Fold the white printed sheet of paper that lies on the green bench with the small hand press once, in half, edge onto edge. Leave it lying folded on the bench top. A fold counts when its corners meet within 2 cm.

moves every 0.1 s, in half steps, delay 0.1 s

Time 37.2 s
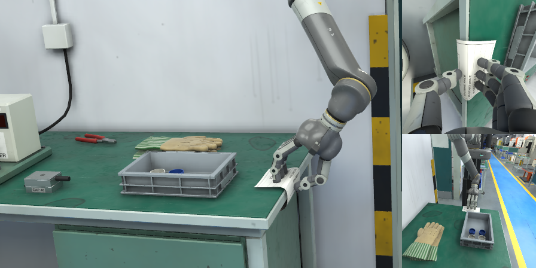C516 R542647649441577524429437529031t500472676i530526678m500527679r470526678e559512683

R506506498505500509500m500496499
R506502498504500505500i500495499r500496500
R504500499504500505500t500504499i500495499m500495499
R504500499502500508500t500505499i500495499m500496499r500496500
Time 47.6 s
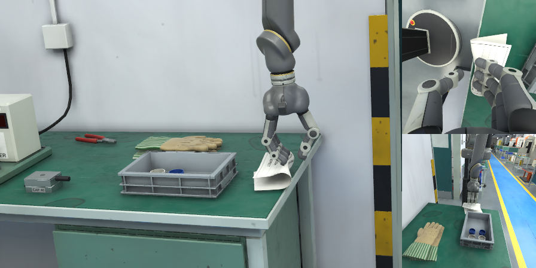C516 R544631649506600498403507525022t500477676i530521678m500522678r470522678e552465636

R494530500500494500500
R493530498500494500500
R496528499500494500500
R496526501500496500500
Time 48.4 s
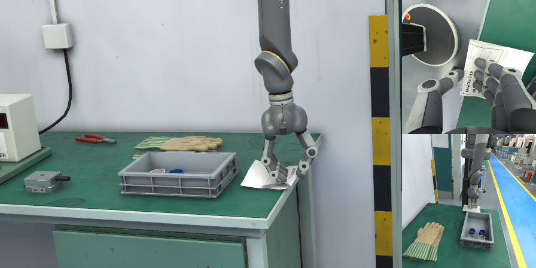C516 R542641649507600499402507519020t500476676i530519677m500520677r470521678e548475637

R472506510500514500500i500503501
R476508509500512500500i500504501r500502501
R485508506m500504502
R493504504i500506502r500504501
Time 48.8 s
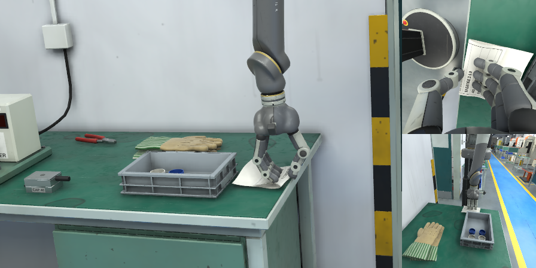C516 R537642650506600498404507528019t500476676i530518677m500519677r470519677e548476636

R497494503m500505503r500505502
R497482503500502500500i500506502m500506502
R496470501i500501500m500504501r500501500
R498464501i500498500m500500499r500499500
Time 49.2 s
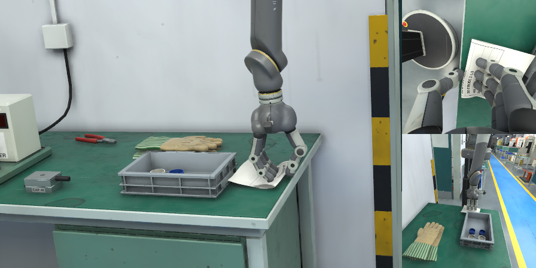C516 R536639651506600498404506529024t500476676i530524679m500524679r470523679e549473634

R496460501m500498499r500499499
R495456504
R496450501m500498500
R498452501
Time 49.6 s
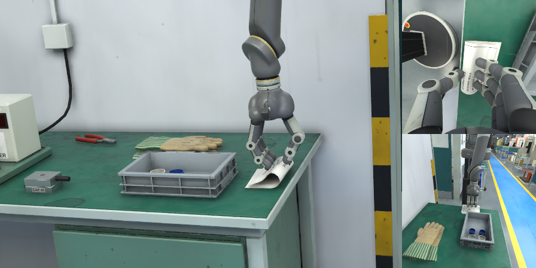C516 R535629651506600498404506529023t500476676i530522679m500523678r470522678e552465631

R498470501m500499500
hold
hold
hold
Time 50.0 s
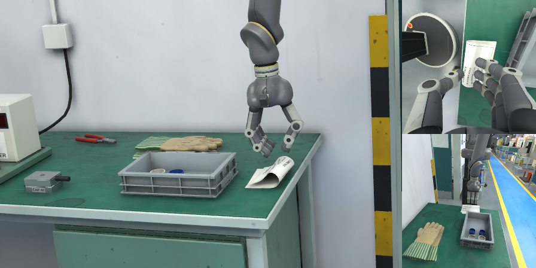C516 R534624651506600498404506529022t500476676i530522679m500522678r470522678e554462629

R521504523499504498500e498502515
R542508544500508500500
R548514549500506500500
R541520542500504500500
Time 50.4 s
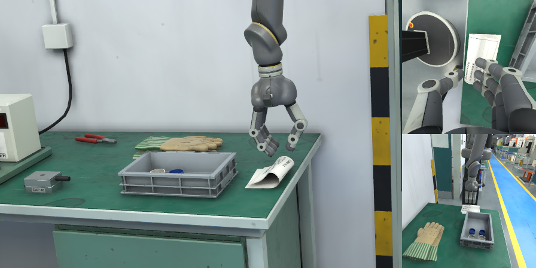C516 R540625657506600498406507532022t500476676i530522679m500522678r470522678e554462637

R526524526
R512526513
R493530506
R479534506
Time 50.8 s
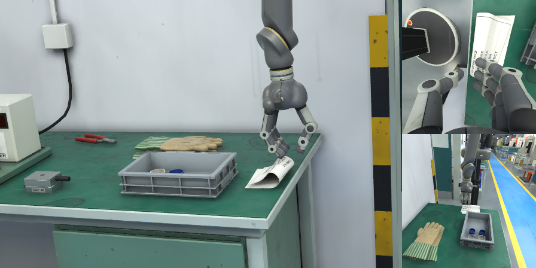C516 R545631663507600498406507533022t500476676i530522679m500522678r470522678e553467645

R476534503
R478532502500498500500
R484530503
R490530501
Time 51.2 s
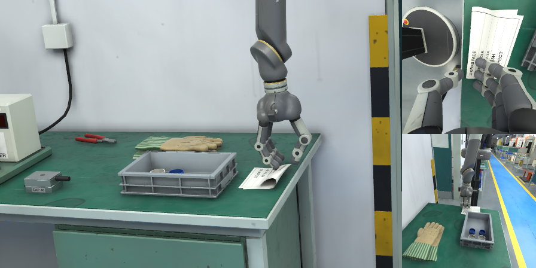C516 R540639663507600498406507532022t500476676i530522679m500522678r470522678e549475644

R496520499
R500504500
R504490499
R508474498m500502501
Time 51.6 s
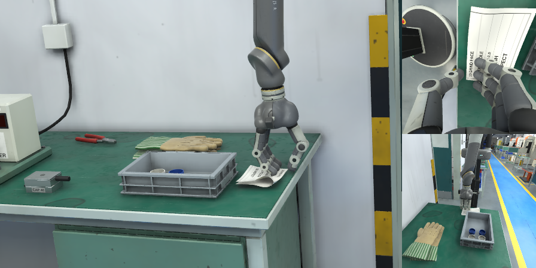C516 R539641663506600498406507533021t500476676i530521678m500521678r470522678e549476645

R509464495i500501500m500501500
R515462494
R517460493
R516452491
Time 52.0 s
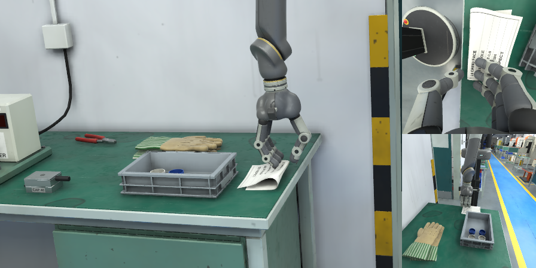C516 R542633662506600498406507532022t500476676i530522678m500522678r470522678e552467644

R509442487
R501440483e521452450
R499462488e512472461
R496488495
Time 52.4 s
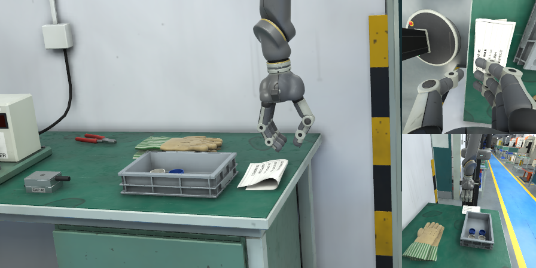C516 R543621659506600498406506532022t500476676i530522678m500522678r470522678e557458637

hold
hold
hold
hold
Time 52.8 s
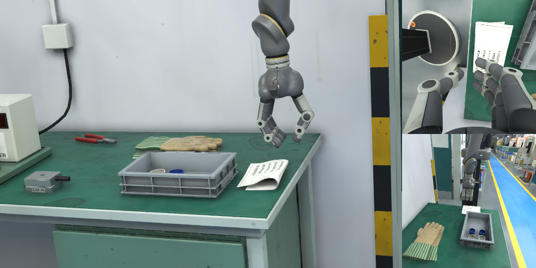C516 R543621659507600498406507532022t500476676i530522678m500522678r470522678e557458636

R502512535499496496500
R504526570498496494500
R504538572498498494500
R502544556
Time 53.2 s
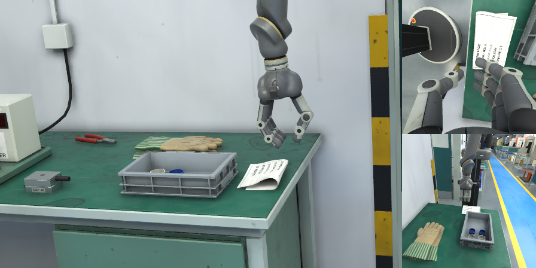C516 R543624666509600497405509531022t500476676i530522678m500522678r470522678e555462640

R500544529
R502540508501500502500
R506532498
R509524495
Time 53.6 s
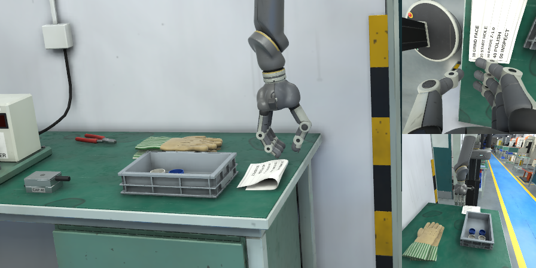C516 R544634674510599497405511530022t500476676i530522678m500522678r470522678e551472649

R510520497
R508522498
R504522499
R504516499
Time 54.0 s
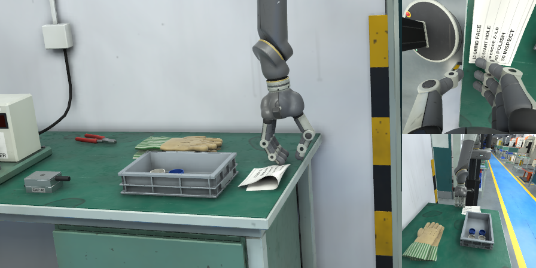C516 R546639673510599497405511530022t500476676i530522678m500522678r470522678e550476652

R502498499
R499478498
R496466499
R496460501
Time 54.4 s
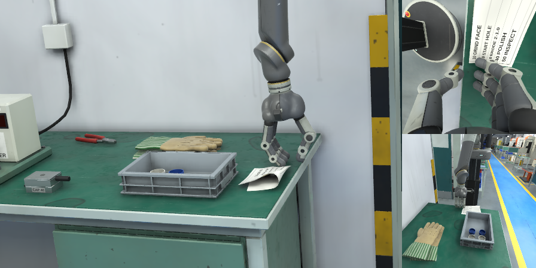C516 R546637673510599497405510530022t500476676i530522678m500522678r470522678e551473651

R496454499
R495448491
R493444475e512456449
R489446464
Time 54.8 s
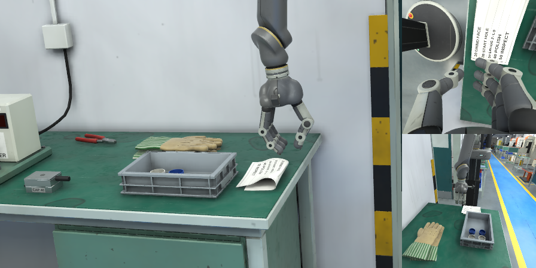C516 R545627672509600497405510530022t500476676i530522678m500522678r470522678e555463644

R492468471
R497490490
hold
hold
